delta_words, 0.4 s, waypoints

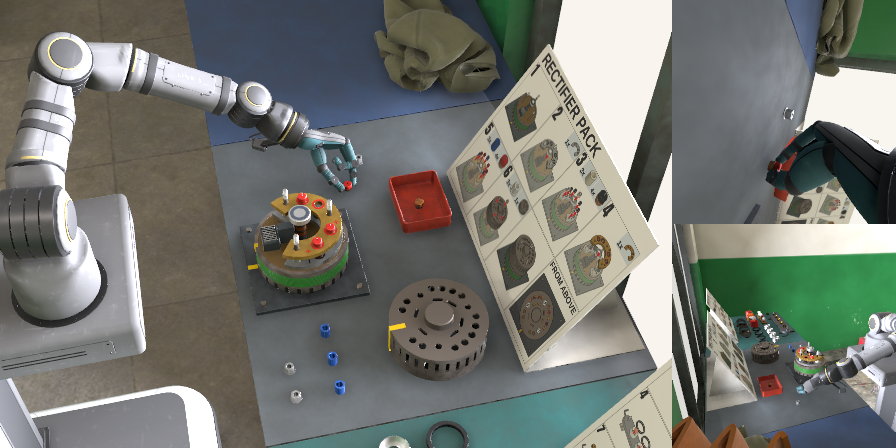R -7 1263 1165, 40 63 -66, 85 0 52, 4, tips 14 27 104, 13 50 105, 5 37 57. Base. Camera 1279, -2 76 65, 100 2 0

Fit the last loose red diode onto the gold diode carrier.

R down 3 away 1 close 4t500504499i501495498m500500500
